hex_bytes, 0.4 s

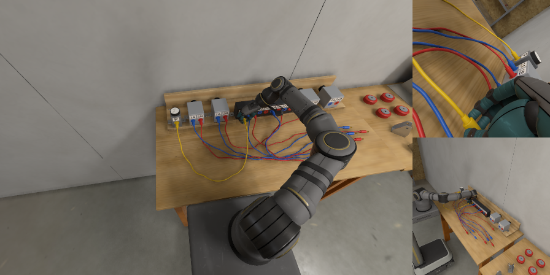R 181 638 544, -2 99 11, -99 0 -14, 8, tips 13 30 104, 20 52 105, 5 51 105. Base. Head -9 55. Camera 1553, 0 82 57, 100 0 0

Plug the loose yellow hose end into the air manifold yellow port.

7FB80E824800800800FFF800800800800800800800800800800800800800800
